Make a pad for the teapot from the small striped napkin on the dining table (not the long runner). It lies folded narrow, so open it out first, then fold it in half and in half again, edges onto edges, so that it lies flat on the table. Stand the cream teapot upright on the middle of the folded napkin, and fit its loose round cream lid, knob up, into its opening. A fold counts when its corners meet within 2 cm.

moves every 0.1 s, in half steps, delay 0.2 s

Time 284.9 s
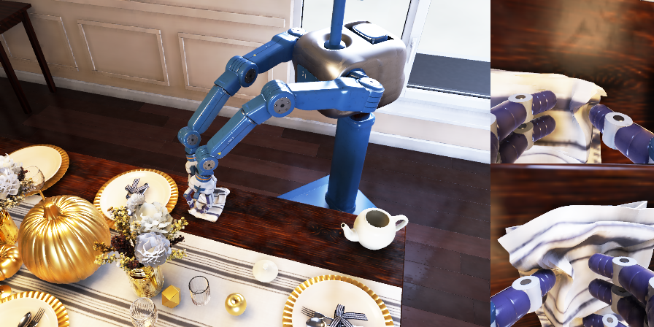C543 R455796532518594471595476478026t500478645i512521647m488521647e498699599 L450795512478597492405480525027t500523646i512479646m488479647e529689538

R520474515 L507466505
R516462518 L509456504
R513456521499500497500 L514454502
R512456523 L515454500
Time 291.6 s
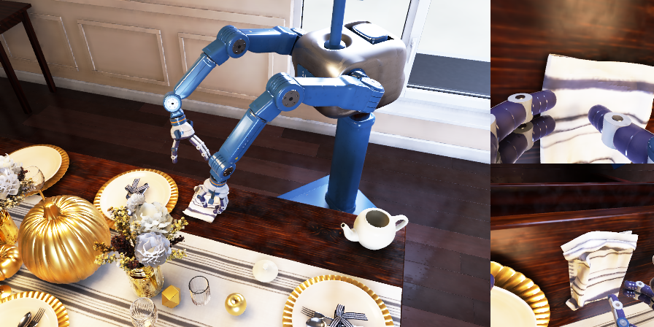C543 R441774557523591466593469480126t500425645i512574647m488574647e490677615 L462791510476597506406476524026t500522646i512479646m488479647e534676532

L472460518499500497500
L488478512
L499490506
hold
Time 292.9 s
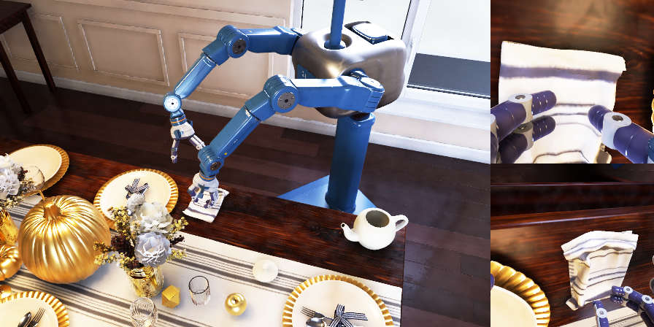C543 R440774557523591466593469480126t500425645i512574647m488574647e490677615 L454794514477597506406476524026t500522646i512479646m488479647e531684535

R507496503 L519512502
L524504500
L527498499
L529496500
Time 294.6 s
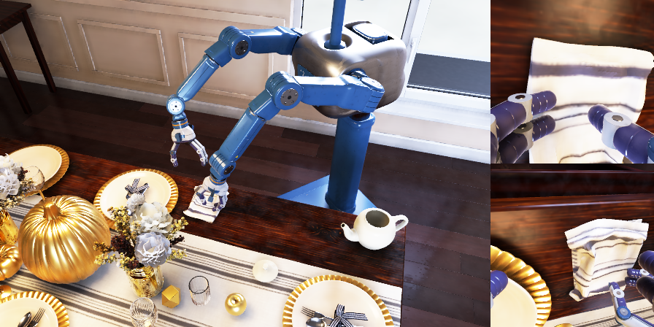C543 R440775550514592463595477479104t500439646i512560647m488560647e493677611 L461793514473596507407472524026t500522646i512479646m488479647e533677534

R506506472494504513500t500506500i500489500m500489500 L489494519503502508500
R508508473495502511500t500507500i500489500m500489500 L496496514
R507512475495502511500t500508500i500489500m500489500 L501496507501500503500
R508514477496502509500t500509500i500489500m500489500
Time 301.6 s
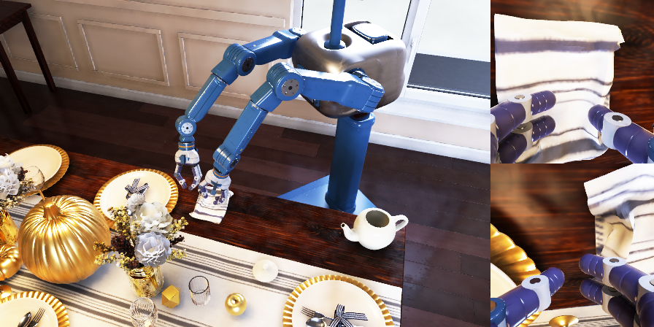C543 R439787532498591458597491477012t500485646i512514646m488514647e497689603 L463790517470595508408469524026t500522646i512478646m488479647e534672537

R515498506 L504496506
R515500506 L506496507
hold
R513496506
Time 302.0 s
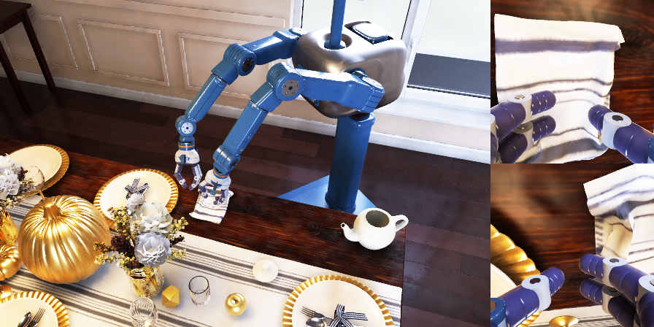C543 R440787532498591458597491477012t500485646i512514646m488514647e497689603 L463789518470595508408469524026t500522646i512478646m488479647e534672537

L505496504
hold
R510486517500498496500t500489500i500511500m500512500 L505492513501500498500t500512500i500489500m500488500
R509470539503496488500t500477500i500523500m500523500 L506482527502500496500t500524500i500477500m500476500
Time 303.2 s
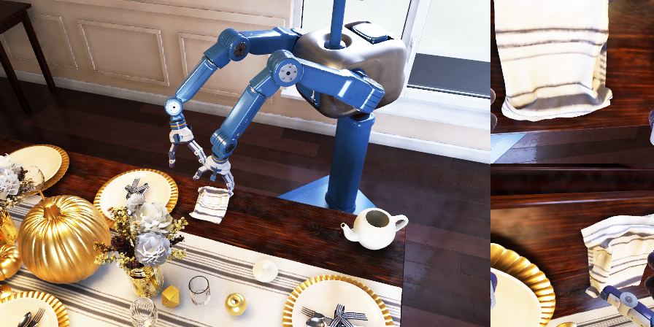C543 R438774555520591465594472480126t500426646i512571647m488571647e490678615 L465782533479597510406477524126t500575646i512427647m488426647e534666550

hold
hold
L505498504502502501500
R512500507
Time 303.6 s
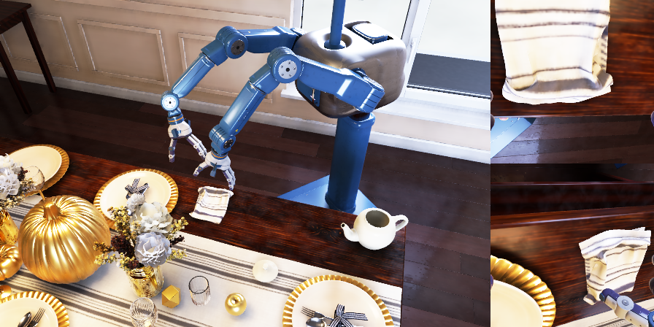C543 R438774557522591466593470480126t500424646i512574647m488573647e489678616 L465781534480597511405478523126t500576645i512427647m488426647e534666551

hold
R511500505
hold
hold
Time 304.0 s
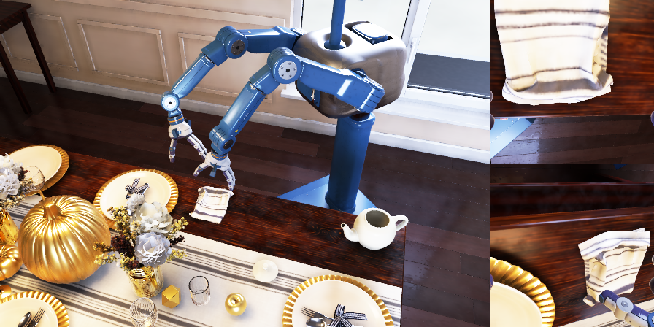C543 R438774558523591466593470480126t500424646i512574646m488573647e489678616 L465782534480597512405478524126t500576645i512427647m488426646e534666550

hold
hold
R510500502
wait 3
R518500493498500504500t500512500i500488500m500488500 L495498491496500500500t500488500i500511500m500512500
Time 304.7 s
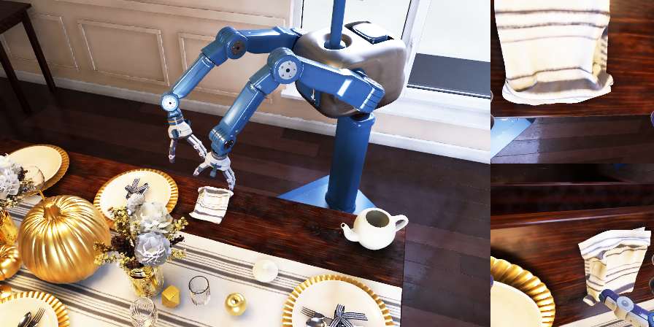C543 R438774557523591466593470480126t500424646i512574646m488573647e489678616 L465782534480597512405478524126t500576645i512427647m488426646e534666550

R525504483498502505500 L484498478491500500500
R528506475497502507500t500511500i500489500m500489500 L481498470489500500500t500489500i500511500m500511500
R528506475497502507500t500508499i500489499m500490499 L481498468489498500500t500492499i500510499m500511499
R528506475495500507500t500507500i500489500m500489500 L481498468489498500500t500493500i500510500m500511500
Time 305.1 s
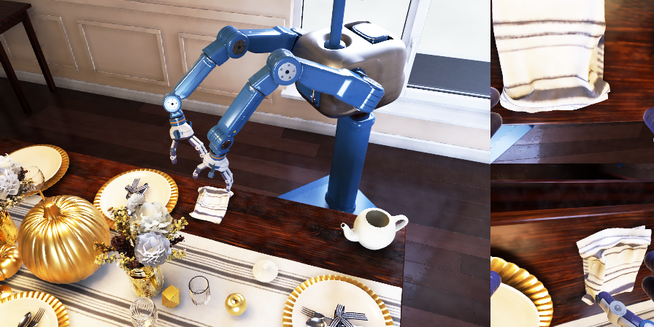C543 R440775555520592465594472480110t500435646i512563647m488563647e492676613 L462782530481598508405479525111t500565646i512437647m488437647e533668548

R527506475494502508500t500506500i500488500m500489500 L481498470489500500500t500494500i500511500m500511500
R527508475494502508500t500506500i500488500m500488500 L482500472489500500500t500494500i500511500m500512500
R530510472495500507500t500507500i500488500m500488500 L483504475490500498500t500493500i500511500m500512500
R531514470495500507500t500508500i500488500m500488500 L486506478491500496500t500492500i500511500m500512500
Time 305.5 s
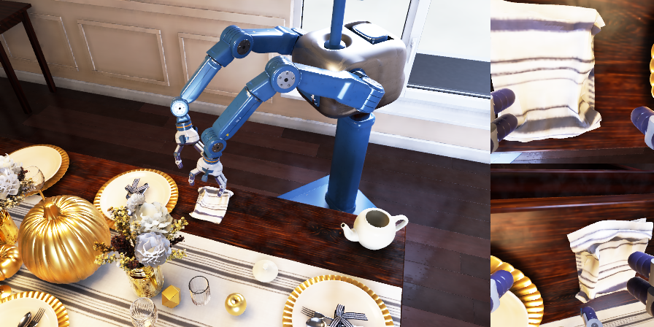C543 R444777549514592463595477479091t500443646i512550647m488551647e496674609 L457782522482598500405482525092t500557646i512448647m488449647e532673545

R531516470495502507500t500509500i500488500m500488500 L488506484493500497500t500492500i500512500m500512500
R530516472495502507500t500509500i500488500m500488500 L490506489493500497500t500491500i500512500m500512500
R531518470494500504500t500509500i500488500m500488500 L491508490495500498500t500491500i500512500m500512500
R531520470494500504500t500509500i500495500m500490500 L497510492495500496500t500491500i500512500m500510500
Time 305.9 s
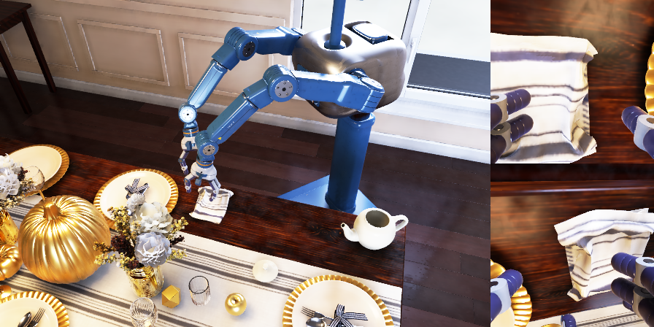C543 R449781542509591460596481478067t500452646i512536647m488537647e500675604 L453784517485599494404487526069t500548646i512462647m488463647e530680542

R528520471494500504500t500511500i500495500m500495500 L502514495496500494500t500489500i500506500m500505500
R527518475495500502500t500512500i500496500m500496500 L504516495496498494500t500488500i500505500m500504500
R525514478493500501500t500512500 L509516495496500494500t500488500
R521508487t500506499i500494499m500494499 L515512500498500495500t500497499i500505499m500504499
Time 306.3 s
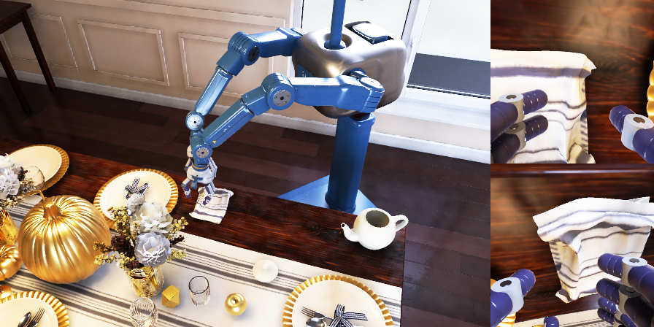C543 R454786535506590457596484479044t500466646i512527647m488527647e502679600 L450787513489599490404492525045t500535646i512473647m488473647e528687541

Rt500505500i500499500m500499500 Lt500490497i500510498m500509498
Rt500502500 Lt500497500i500500499m500499500
Rm500502500 Li500497501m500498501
Li500495501
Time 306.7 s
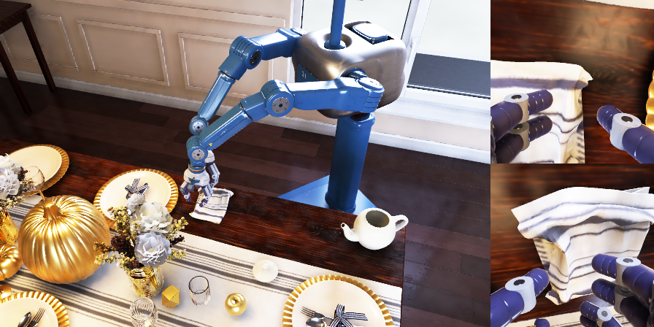C543 R456787532505589455596484479034t500473646i512524646m488523646e503680599 L449787512490599488403493525030t500526644i512479646m488479646e528690540

hold
Lm500499500
hold
hold
R507494503
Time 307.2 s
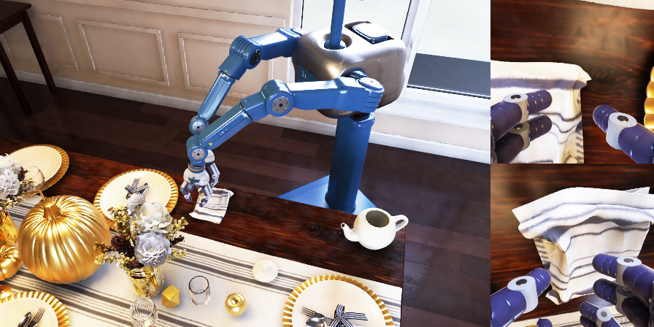C543 R456787533505589455596484479034t500474646i512525647m488525646e503680599 L449787512489599488404492525034t500526646i512475647m488475647e528690540

hold
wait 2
R510510502499500502500 L528524510
R510524502501500503500 L529538508
R510532502501500503500 L529544508
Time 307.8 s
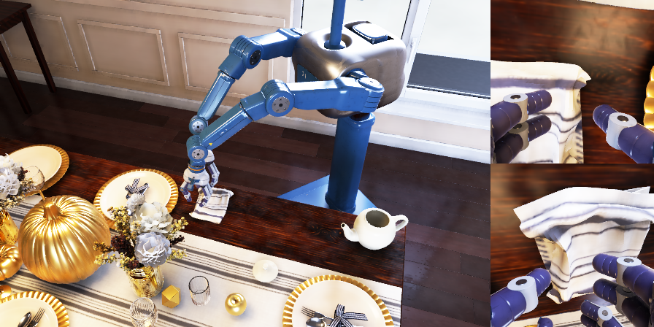C543 R455787533505589455596484479034t500474646i512525647m488525646e503680599 L449787512489599488404492525034t500526646i512475647m488475647e528690540

R510532502500500504500 L529542508502500495500
R510528502500500504500 L531540509
R510524502500500504500 L535538511
R509512504 L533526510
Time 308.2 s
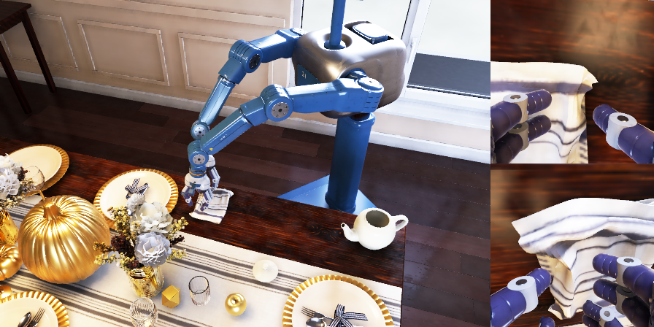C543 R455795533502590456597487478034t500474646i512525647m488525646e502685598 L449794512490599489403493525034t500526646i512475647m488475647e527697539

hold
hold
L532510512
R510496502t500506500i500495500m500495500 Lt500494500i500505500m500505500
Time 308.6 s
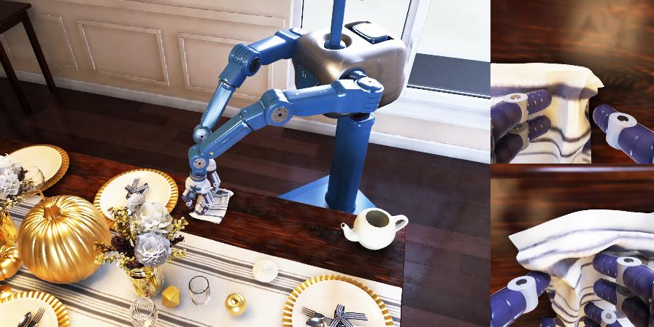C543 R455798533501590457597489478034t500474646i512525647m488525646e502687598 L449797512489599488403493525034t500526646i512475647m488475647e527698539

hold
Rt500506500i500495500 Lt500494500i500505500m500505500
Rt500506500i500495500m500495500 Lt500494500i500505500m500505500
Rt500506500i500495500m500495500 Lt500494500i500505500m500505500
Rt500506500i500495500 Lt500494500i500505500m500505500
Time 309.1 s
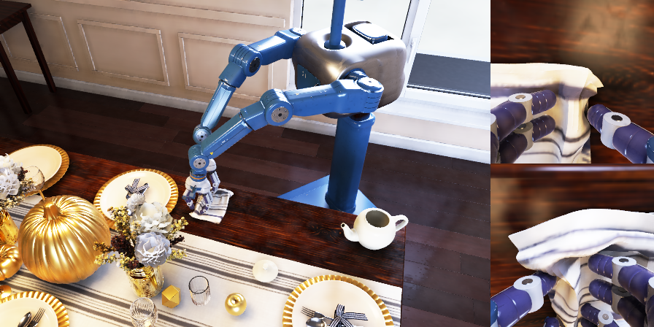C543 R455798532501590457597489478022t500480646i512519647m488520646e502687598 L449797512489599488403493525022t500519646i512480647m488480647e527698539

Rt500506500i500495500m500495500 Lt500494500i500505500m500505500
Rt500506500i500495500m500495500 Lt500494500i500505500m500505500
Rt500506500i500495500m500495500 Lt500494500i500505500m500505500
Rt500506500i500495500m500495500 Lt500494500i500506500m500506500
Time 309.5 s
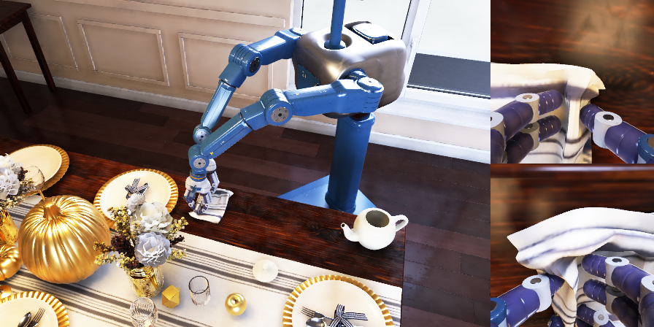C543 R455798532501590457597489478009t500488646i512514647m488514647e502687598 L449797512489599488403493525009t500512646i512486647m488486647e527698539

Rt500506500i500494500m500495500 Lt500494500i500506500m500506500
Rt500506500i500494500m500495500 Lt500494500i500506500m500506500
Rt500506500i500494500m500495500 Lt500494500i500506500m500506500
Ri500493499m500494500 Lt500495499i500507499m500507499
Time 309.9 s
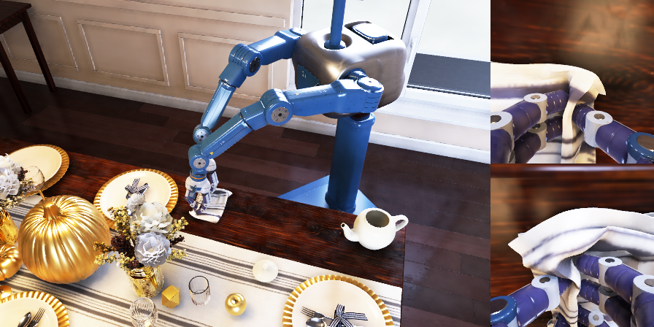C543 R455798532501590457597489478000t500493646i512510647m488510647e502687598 L449797512489599488403493525000t500506646i512491647m488491647e527698539

Rt500503498i500492498m500493499 Lt500497499i500508499m500508499
Rt500503498i500497498m500492499 Lt500493497i500506498m500506498
Rt500507497i500494498m500495498 Lt500487494i500509495m500509495
Rt500513495i500491496m500492496 Lt500482491i500513493m500513493
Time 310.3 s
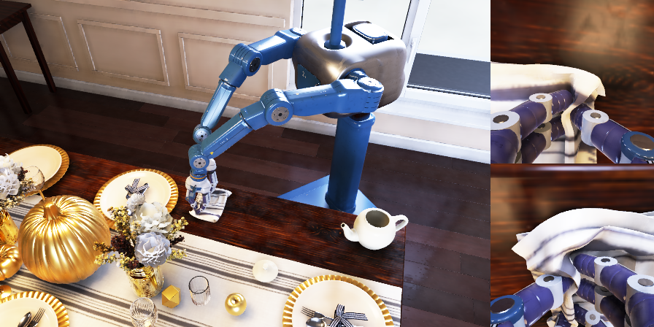C543 R455797532501590457597489478000t500493647i512508648m488508648e502686598 L449797512489599488403493525000t500507648i512493649m488493649e527698539

Rt500518492i500487495m500489494 Lt500481490i500514493m500514493
Rt500519491i500486494m500487494 Lt500482491
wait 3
L533512510
L534514508
hold
hold
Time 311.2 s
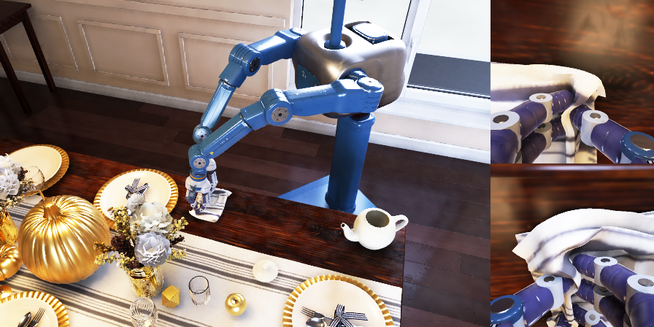C543 R455798532501590457597489478000t500494647i512508648m488508648e502687598 L449797512489599488403493525000t500506647i512493648m488493648e527698539

hold
R512484503504498491500 L534498508
R514470502509496484500 L534484508503500497500
R514462504510496483500 L534474506505502498500
R518460504509496480500 L535472505507502499500
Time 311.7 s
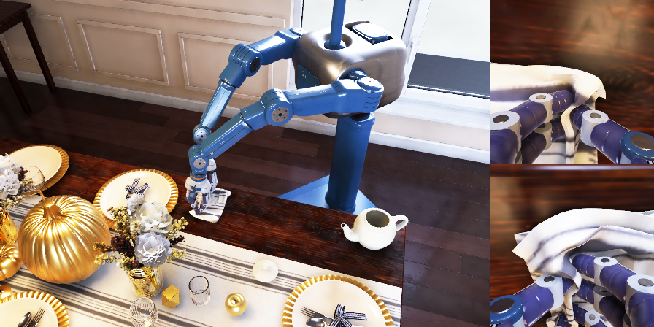C543 R456795532506591460596484478000t500494647i512508648m488508648e502687598 L449795512489599489404492525000t500506647i512493648m488493648e528695539

R522456501508494477500 L534468502507500499500
R525458502509494475500 L535466500507500499500
R529464508509494475500 L533466499508500497500
R532472512508494477500 L529470500507502499500
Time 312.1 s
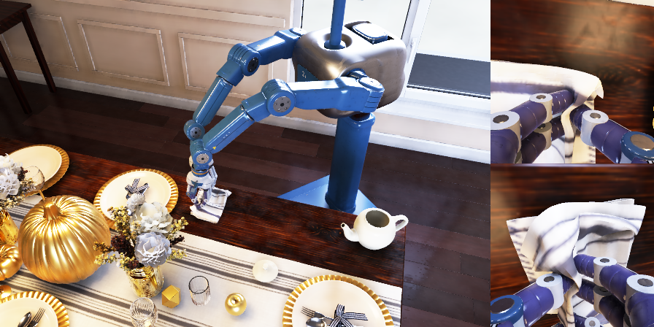C543 R458787531521592466594471480000t500494647i512508648m488508648e500688599 L452786511486599492404489525000t500506647i512493648m488493648e529684538

R528484515505496485500 L523482502505502498500
hold
hold
hold
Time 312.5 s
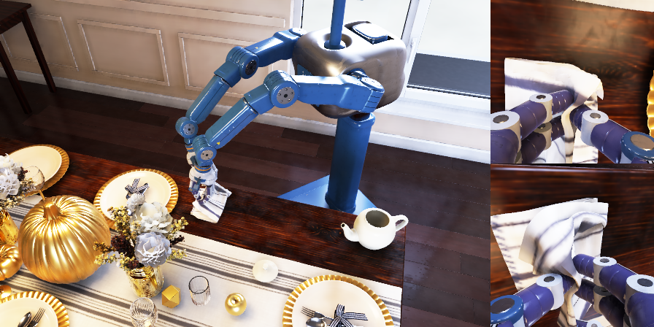C543 R460783531530591470591464480000t500494647i512508648m488508648e499690600 L454782510487599496404488526000t500506647i512493648m488493648e531679538

hold
R521478512 L511476500
R520454509503498499500 L513452501502500501500
R518438508502498501500 L510436502
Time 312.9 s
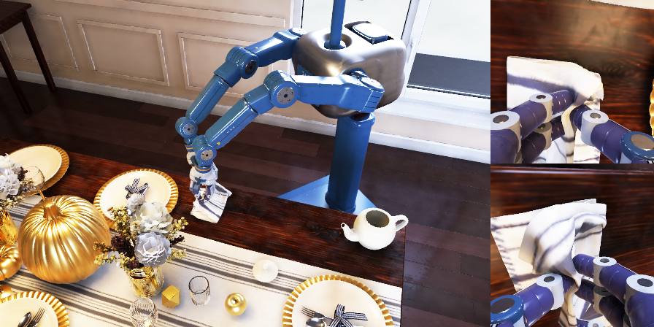C543 R460781531530590470591463480000t500494647i512508648m488508648e499689600 L455781510487599496404489526000t500506647i512493648m488493648e531678538

R517434512502500501500 L507432503502500501500
R509432515502500501500 L498426505501500503500
R500438515503500503500 L488430508502500505500
R487438519503500503500 L478428510500500509500
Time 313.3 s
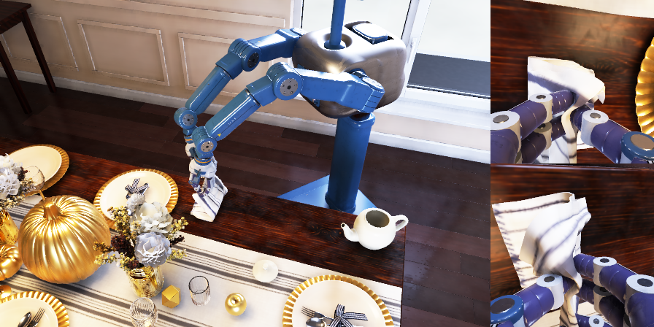C543 R459767531527591470592466480000t500494647i512508648m488508648e502679600 L455767510486599497404487525000t500506647i512493648m488493648e534670539

R481442522502500505500 L473430512499500513500
R480448526504500506500 L468436514496502514500
R478454525504502506500 L467442516496502514500
R480466526504502506500 L469454515499500513500
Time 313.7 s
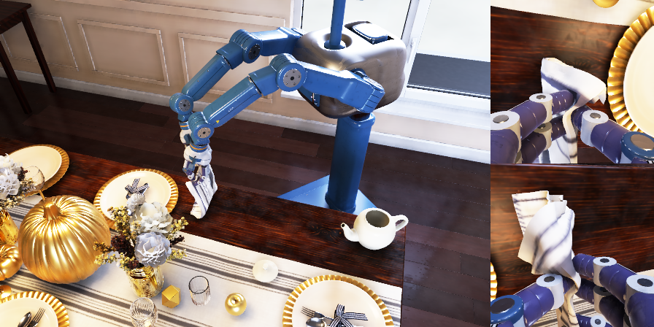C543 R453755533523593471593471479000t500494647i512508648m488508648e502673603 L449755512480598496405481525000t500506647i512493648m488493648e536665542

R480472526503502508500 L470462513500500511500
R484480526502500505500 L475470513500500511500
R491486525503500503500 L484476512500500509500
R505498524 L495488511
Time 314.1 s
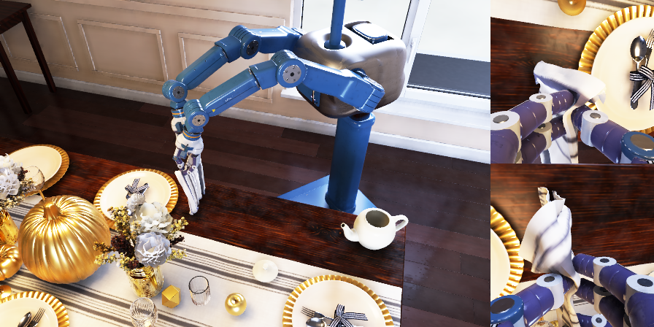C543 R445745535516595471595478478000t500494647i512508648m488508648e500672605 L441746514472596494407474526000t500506647i512493648m488493648e535665543

R515510520503500499500
L514504504500502500500
hold
R524514519
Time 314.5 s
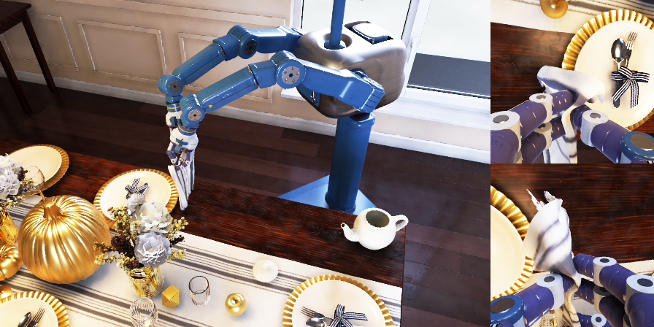C543 R441743535513595472596480478000t500494647i512508648m488508648e500673606 L437742515468595494408471526000t500506647i512493648m488493648e535665544

hold
L515508506
hold
hold
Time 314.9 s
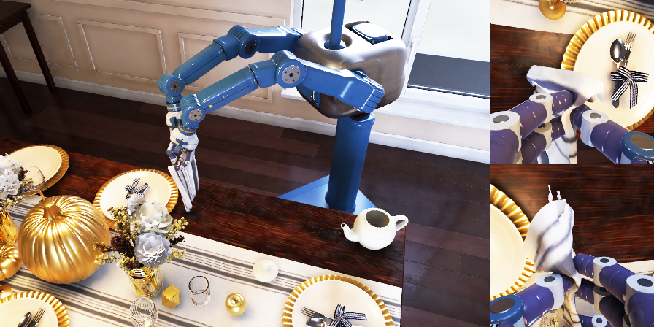C543 R441743535513595471596481478000t500494647i512508648m488508648e500672606 L437742514468595494408470526000t500506647i512493648m488493648e535665544

hold
hold
hold
hold
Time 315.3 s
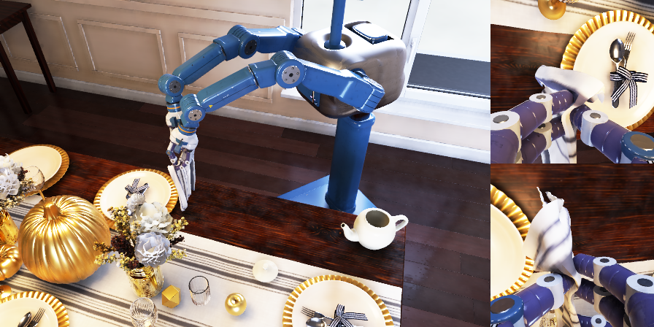C543 R441743535513595471596481478000t500494647i512508648m488508648e500672606 L437742514468594494408470526000t500506647i512493648m488493648e535665544

hold
hold
hold
hold
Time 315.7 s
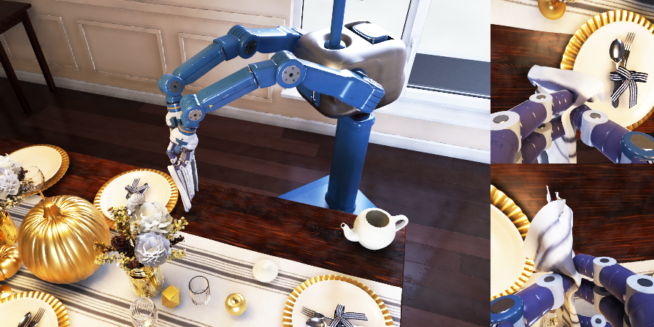C543 R441743535513595471596481478000t500494647i512508648m488508648e500672606 L437742514468594494408470526000t500506647i512493648m488493648e535665544

hold
hold
hold
hold
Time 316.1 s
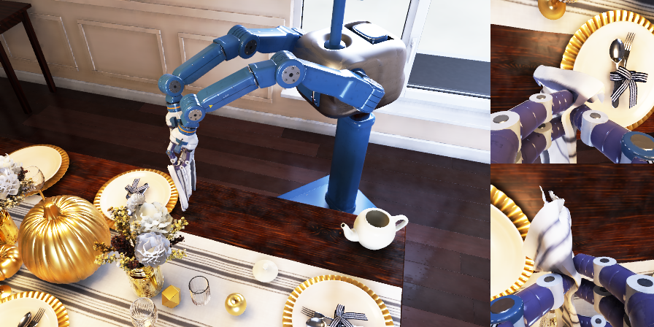C543 R441743535513595471596481478000t500494647i512508648m488508648e500672606 L437742514468594494408470526000t500506647i512493648m488493648e535665544

hold
hold
hold
hold
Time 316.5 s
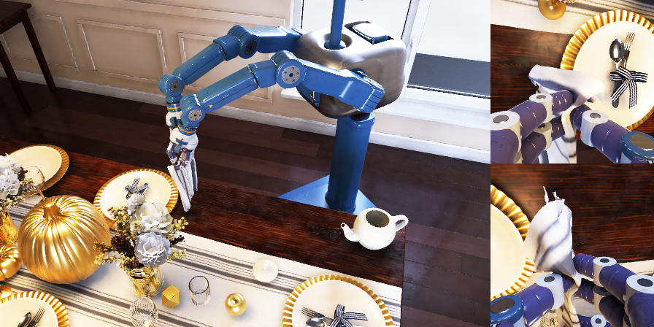C543 R441743535513595471596481478000t500494647i512508648m488508648e500672606 L437742514468594494408470526000t500506647i512493648m488493648e535665544

hold
hold
hold
hold
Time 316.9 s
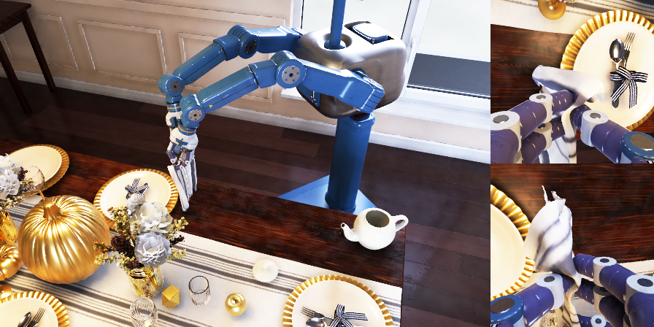C543 R441743535513595471596481478000t500494647i512508648m488508648e500672606 L437742514468594494408470526000t500506647i512493648m488493648e535665544

hold
hold
hold
hold
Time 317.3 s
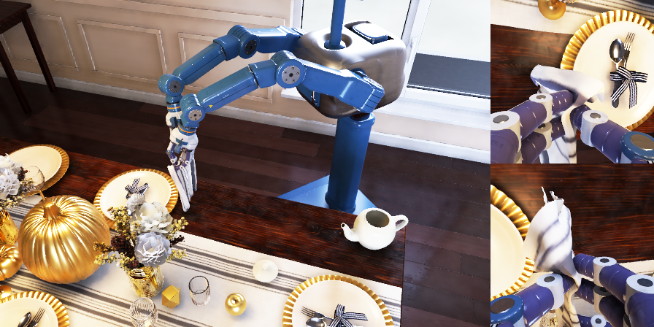C543 R441743535513595471596481478000t500494647i512508648m488508648e500672606 L437742514468594494408470526000t500506647i512493648m488493648e535665544

hold
hold
hold
hold
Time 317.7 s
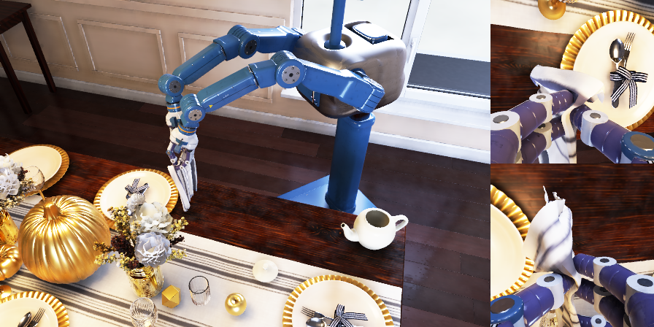C543 R441743535513595471596481478000t500494647i512508648m488508648e500672606 L437742514468594494408470526000t500506647i512493648m488493648e535665544

hold
hold
hold
hold
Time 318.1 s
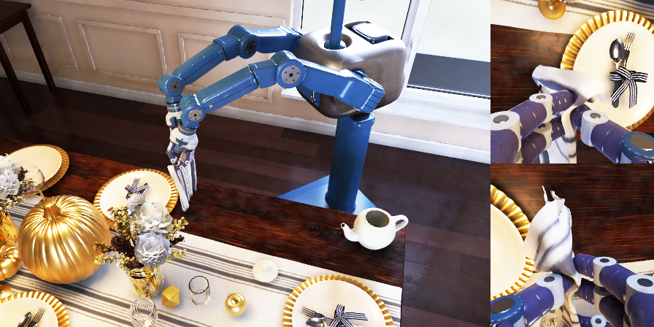C543 R441743535513595471596481478000t500494647i512508648m488508648e500672606 L437742514468594494408470526000t500506647i512493648m488493648e535665544

hold
hold
hold
hold
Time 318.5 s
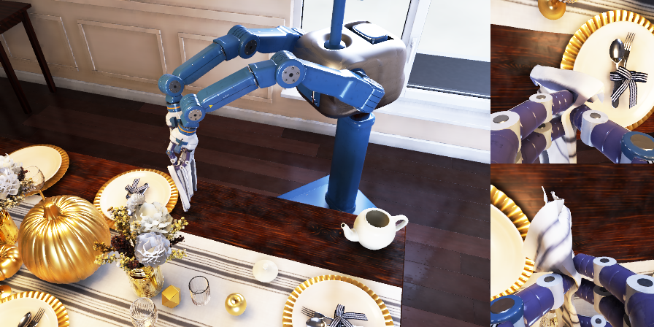C543 R441743535513595471596481478000t500494647i512508648m488508648e500672606 L437742514468594494408470526000t500506647i512493648m488493648e535665544

R546512514502498486500 L538504499501500492500
R568512508502498477500 L558500493504500486500
R581512505501496472500 L570496489504500482500
R588512504502496470500 L576500487504500480500
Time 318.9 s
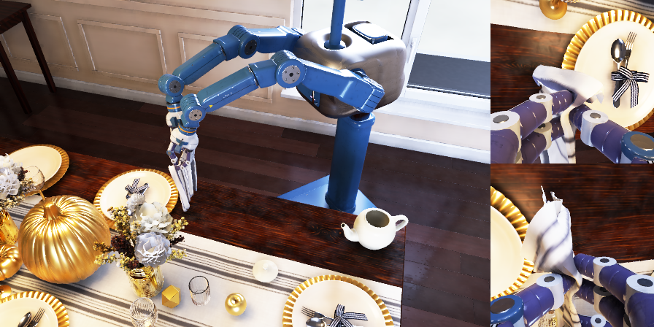C543 R446742534519594471594474479000t500494647i512508648m488508648e500672605 L441742513471596495407474526000t500506647i512493648m488493648e537663543

R585514505502496470500 L573502488504500482500
R580514507502496470500 L570504489504500482500
R573516508501496472500 L563502491505500485500
R569516507502496475500 L554500491504500486500
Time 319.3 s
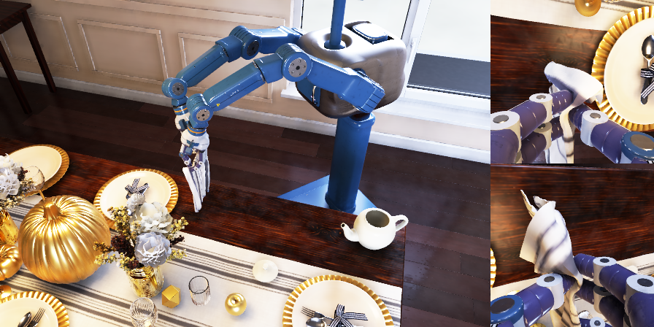C543 R458741531534590471590460481000t500495647i512508648m488508648e502673603 L453741511482598497405483525000t500506647i512493648m488493648e541657542

R569516507502498475500 L552498490503500488500
R568516508502498477500 L551500490502502490500
R564514509501498478500 L548500491504502491500
R558512508500498480500 L542498494503500493500
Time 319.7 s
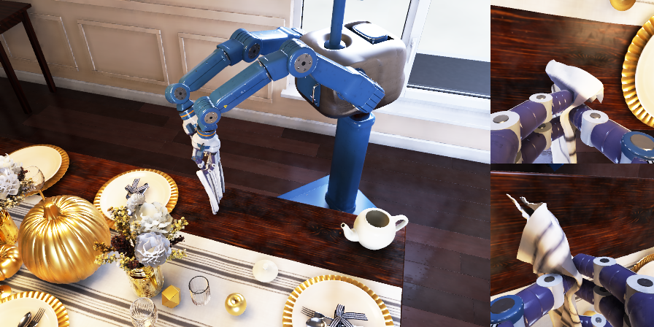C543 R469742529548583471583446483000t500495647i512508648m488508648e503674601 L466742508492600499403492525000t500506647i512493648m488493648e544653540

R542512510 L526498496
R527510514 L511498500499500497500
L504498502
hold
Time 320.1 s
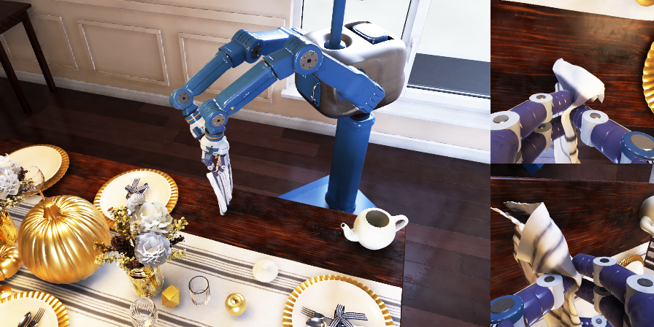C543 R474742527554579471579441484000t500495647i512508648m488508648e504674600 L471742506495600501403495525000t500506647i512493648m488493648e546651539

L504496502
hold
hold
hold
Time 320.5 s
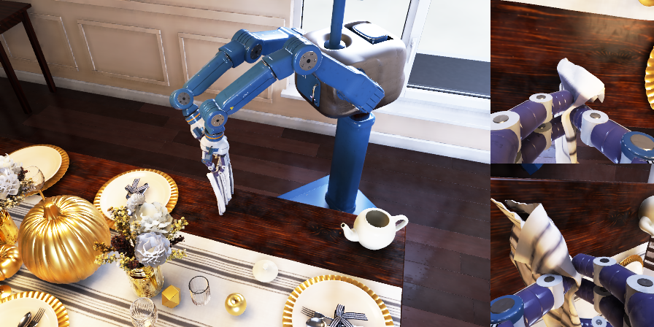C543 R474742528554579471579440484000t500495647i512508648m488508648e504674600 L471742506496600501403496525000t500506647i512493648m488493648e546651539

hold
hold
hold
hold
